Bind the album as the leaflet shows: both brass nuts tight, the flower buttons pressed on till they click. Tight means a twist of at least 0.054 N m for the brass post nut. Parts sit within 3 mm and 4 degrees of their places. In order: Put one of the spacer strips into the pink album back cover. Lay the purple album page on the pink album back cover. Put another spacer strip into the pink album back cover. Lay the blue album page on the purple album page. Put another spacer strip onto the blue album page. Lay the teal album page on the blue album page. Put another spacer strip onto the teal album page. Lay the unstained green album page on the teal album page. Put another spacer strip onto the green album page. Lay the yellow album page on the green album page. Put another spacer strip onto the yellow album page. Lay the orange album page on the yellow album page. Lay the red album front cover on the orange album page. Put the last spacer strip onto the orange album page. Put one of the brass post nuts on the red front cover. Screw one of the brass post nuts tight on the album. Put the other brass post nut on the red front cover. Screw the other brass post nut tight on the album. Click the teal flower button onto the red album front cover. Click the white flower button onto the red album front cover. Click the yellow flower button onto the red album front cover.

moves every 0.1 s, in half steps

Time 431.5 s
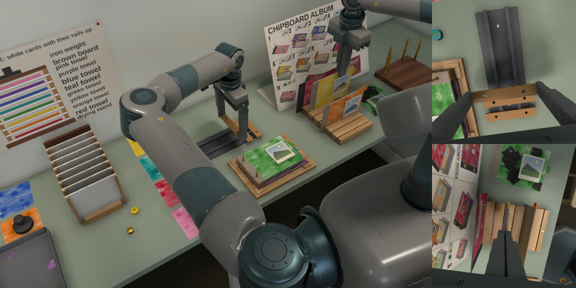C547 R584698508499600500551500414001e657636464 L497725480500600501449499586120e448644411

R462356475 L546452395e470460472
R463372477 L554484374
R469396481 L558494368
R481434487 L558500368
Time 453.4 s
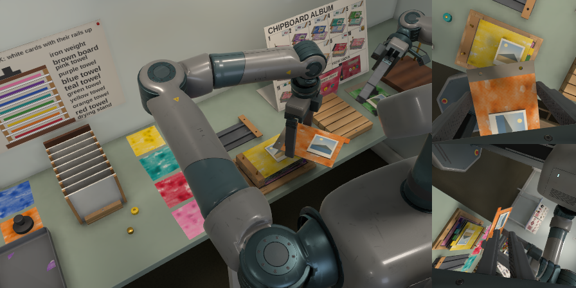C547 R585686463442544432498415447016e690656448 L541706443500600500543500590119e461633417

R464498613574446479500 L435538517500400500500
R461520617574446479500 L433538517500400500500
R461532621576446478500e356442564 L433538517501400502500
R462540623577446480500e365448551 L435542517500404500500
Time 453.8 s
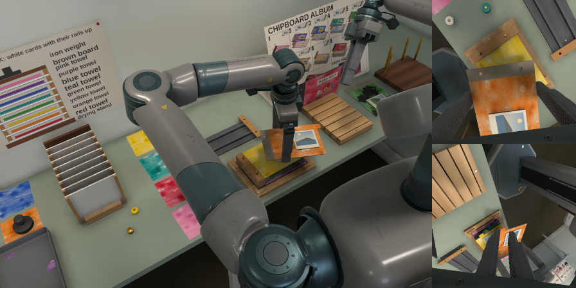C547 R579689484470577444513446417016e665647463 L530713447500600500483500599119e453636413

R464542627579446479500e380448535 L440548514500410500500
R463542629579446479500 L457556511500436500500
R462538628577446480500 L476560505501466502500
R462532619570450481500 L491544500
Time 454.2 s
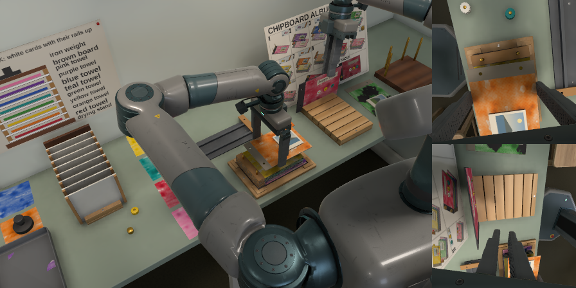C547 R572697506492597478538482409016e646639468 L523723449500600499450500587119e448641410

R470526602561458483500
R480514566542472490500 L501504497502500499500
R488504532
L501498497
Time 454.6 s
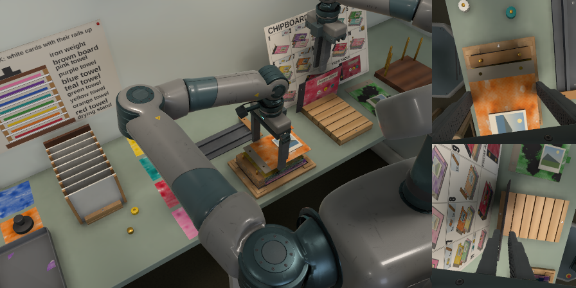C547 R569700517500600499551499414016e639637469 L522725449500600500450500586119e448643410

hold
hold
L479498488
L462498480500498500500
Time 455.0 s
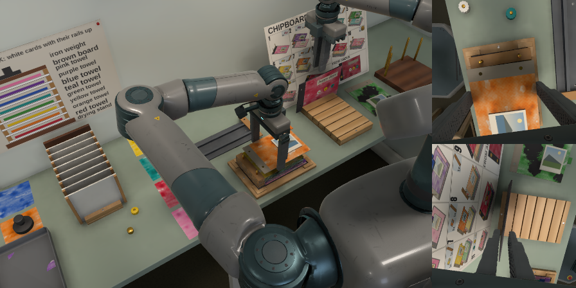C547 R569700517500600500551500414016e639637469 L521725448500600500450500586119e448643410

L462500480
L479502488
L493508494
L499512498
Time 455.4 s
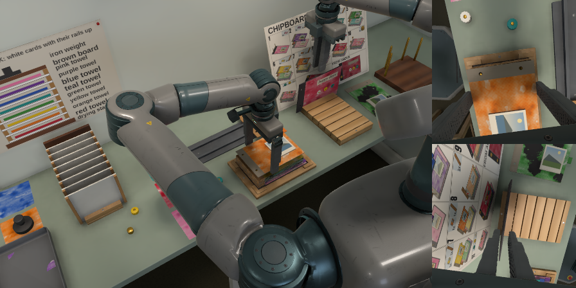C547 R569700517500600500551500414016e639637469 L517726446500600500449500586119e443643407

L502516499
L501518497
L501516497
L499512498
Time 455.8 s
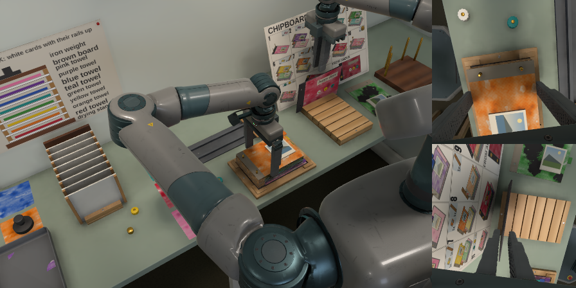C547 R569700517500600500551500414016e639637469 L517729446500600500449500586119e444646407

Le503500503
L499500498500500500515
R501498497
L501498497
hold
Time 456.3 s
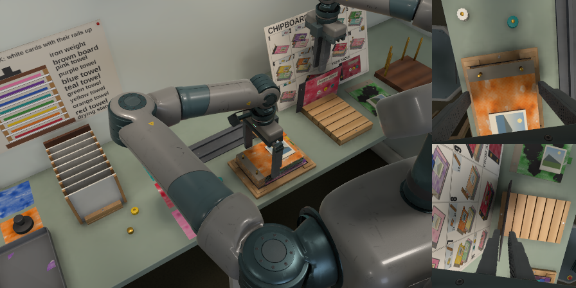C547 R569700517500600500551500414016e639637469 L517730446500600500449500586128e444645407

L499492498
L500462500
L498434510
L493438552
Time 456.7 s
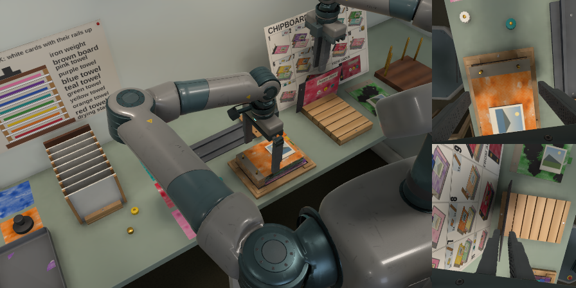C547 R569700517500600500551500414016e639637469 L517723448500600500449500586128e444642407

L487468596
L483502631
L481526645
L480540648
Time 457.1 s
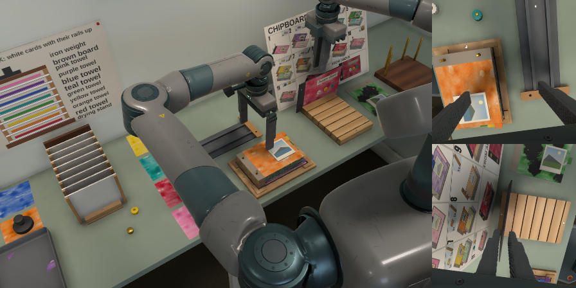C547 R569700517500600500551500414016e639637469 L514723470500600499449501586128e451643412

L482548643
L483552620
L486554594
L490540555
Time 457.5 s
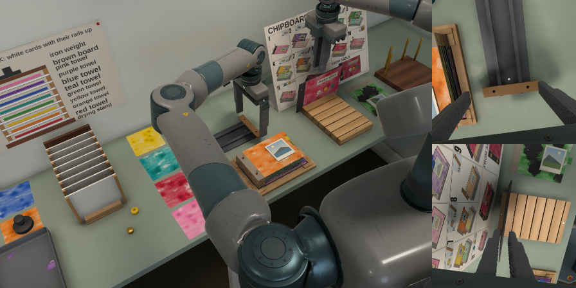C547 R569700517500600500551500414016e640637469 L512731489501600498449502586128e464651420

L494520525
hold
hold
hold
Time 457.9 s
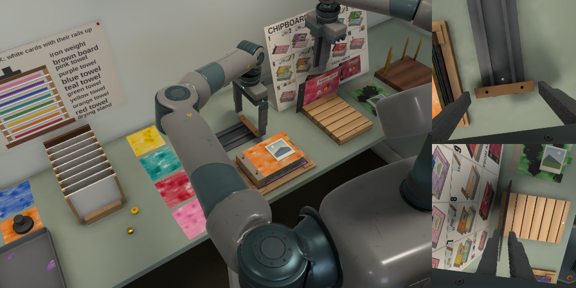C547 R569700517500600500551500414016e640637469 L511734492500600500449500586128e466653421

R530518517 L499510498
R557538533 L500520500
R556556531 L500526500
R532556516 L502522499
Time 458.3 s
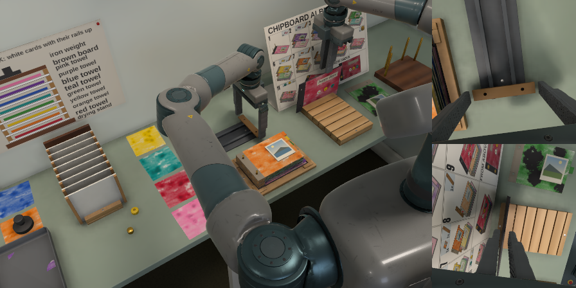C547 R577707522500600500551500414016e643640468 L511737493500600500449500586128e466655421

R508546503 L501514497
R498530496
R498514496
R500506496500500500484 L498498496502500499484
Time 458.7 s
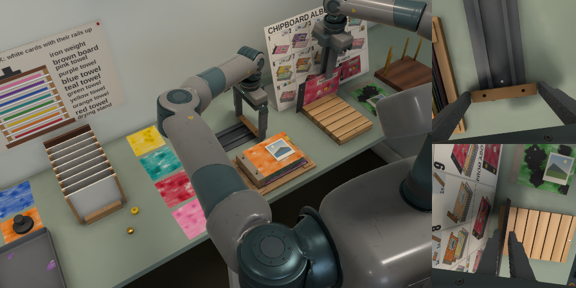C547 R577712522500600500551500414016e644644469 L511739493500600500449500586128e466656421

hold
R499498498
L499498498500500500500
hold
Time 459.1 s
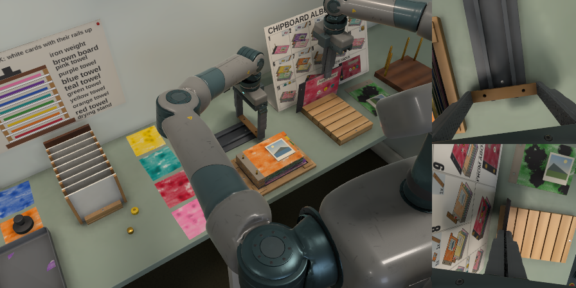C547 R577712522500600500551500414002e644644469 L511739493500600500449500586120e466656421

hold
R499492498 L499492498500500500504
R498462496 L498462496
R496426495e489486501 L499428494e497456499
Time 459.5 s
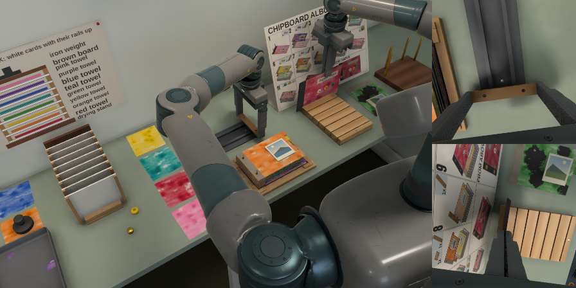C547 R577710522500600500551500414002e644643469 L511736493500600500449500586120e466655421

R487386491e479442497 L500398471
R477364484e469426494 L501392440
R468352477 L502420400
R461354474 L503456369
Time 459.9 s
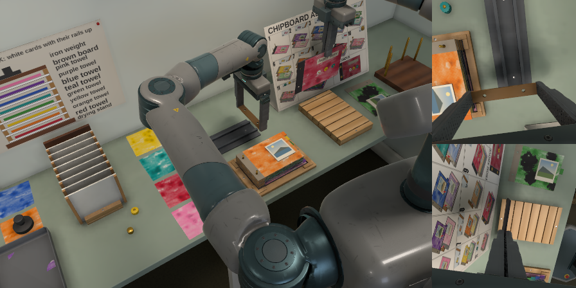C547 R573686520500600500551500414002e641632468 L512720482500600502449499586120e459643417

R465372476 L503486349
R469396481 L505498344e428486449
R481436487 L506500345e435486450
R492470493 L506504354
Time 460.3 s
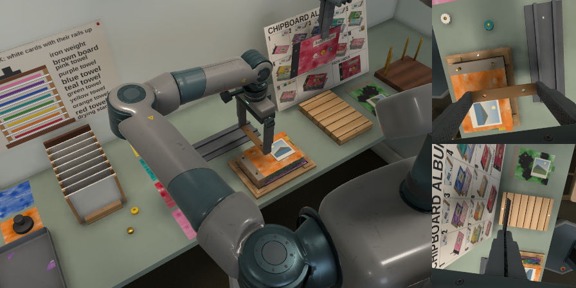C547 R568670517500600500551500414002e635622466 L513719455500600502449498586120e445639408

L505522390
L504538432
L502536471
L501520488
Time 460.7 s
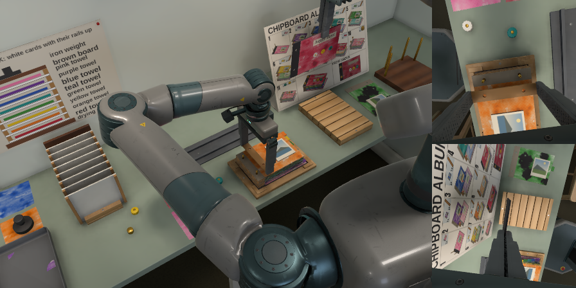C547 R569670517500600500551500414002e634622466 L513724444500600500449500586120e440642404

hold
R500496496
hold
hold
hold
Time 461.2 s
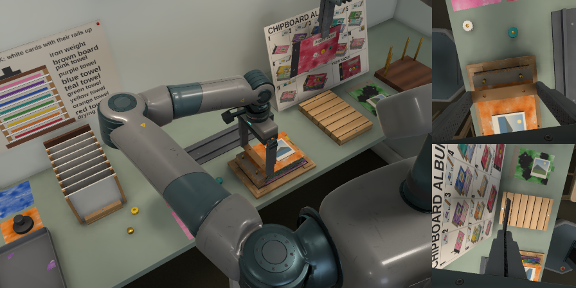C547 R568670517500600500551500414002e634622466 L513725444500600500449500586120e440642404

L481500487
L462500475
L465502476
L480504485
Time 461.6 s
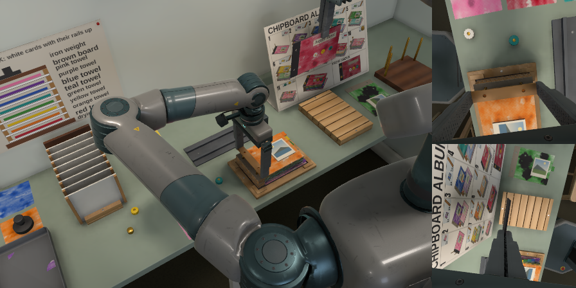C547 R568670517500600500551500414002e634622466 L509725441500600500449500586120e436642400

L496508495
R503500492498502501500 L500512500
R511506462482514504500 L502514499
R520514423463528510500 L501514497
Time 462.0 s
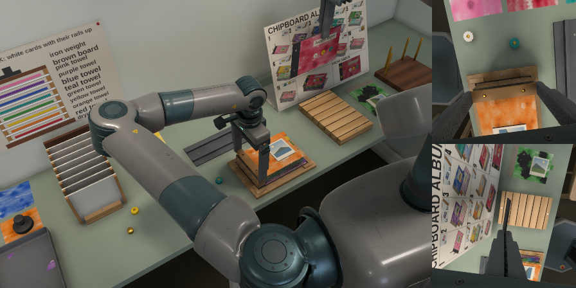C547 R569670517500600499550499414002e635622466 L508727441500600500449500586120e436644400

R529520386443540515500e559528499 L501512497
R535524365431548518500e583538495 L501508497
R537524355423554520500e600554492
R534522354421556521500e616576484 L499500498500500500515
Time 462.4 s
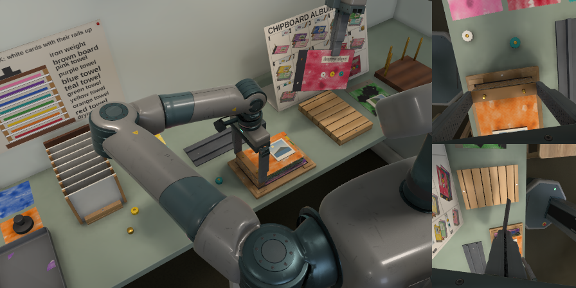C547 R573674498487594469530473408002e650628465 L508729441500600500449500586120e435645400

R533518357421556521500e628584472
R532516358421556521500e638586456 L501496497500502500500
R529516361420556522500e642590441 L507466497500506500500
R525522363420556522500e642588426 L514432498500512500500
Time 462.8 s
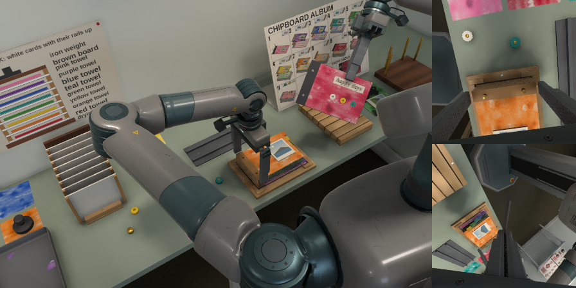C547 R579679470457565437504432427002e674643458 L509728441500600500450500587128e435644400

R518534366421554521500 L522396499501518502500
R511546370423554520500 L527374496500524500500
R500558375425554519500 L540366495500534500500e528418509
R495566383429552517500 L553370495500544500500
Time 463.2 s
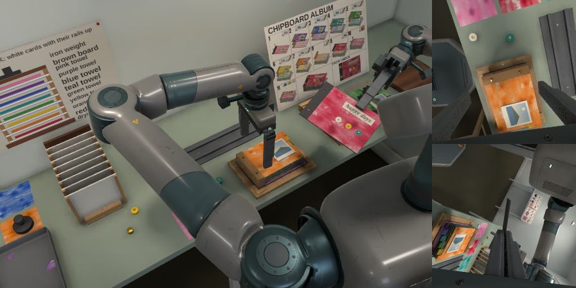C547 R582687447430527434496406466002e697657442 L513708441500600500462500593128e438632401

R491566399437546516500 L573394495500560500500
R492558420450538512500 L588420495500574500500
R495538450468524508500 L599454494500584500500
L603478494500588500500
